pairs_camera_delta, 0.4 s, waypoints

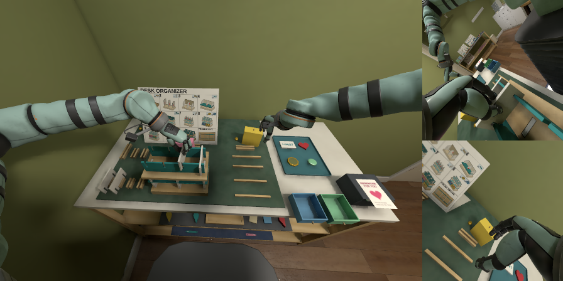R 211 -24 565, -8 68 73, 4 -73 68, 50, tips 13 8 105, 18 70 106, 3 70 106. L -99 39 491, 7 67 74, -98 -11 18, 1, tips 12 -31 105, 18 -45 105, 3 -43 106. Base. Camera 1418, 0 -68 -73

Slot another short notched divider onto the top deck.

R: position x=+0 y=+0 z=+0 thumb thumb_x=+0 thumb_y=+0 thumb_z=+0 index index_x=+0 index_y=+0 index_z=+0 middle middle_x=+0 middle_y=+0 middle_z=+0 | L: position x=+0 y=+1 z=+0 rotation rx=+0.2 ry=-1.6 rz=-1.7 grip=-1 thumb thumb_x=-1 thumb_y=-14 thumb_z=-5 index index_x=-1 index_y=+8 index_z=-3 middle middle_x=+1 middle_y=+6 middle_z=-3 | base forward=+0 left=+0 turn_left=+0.0
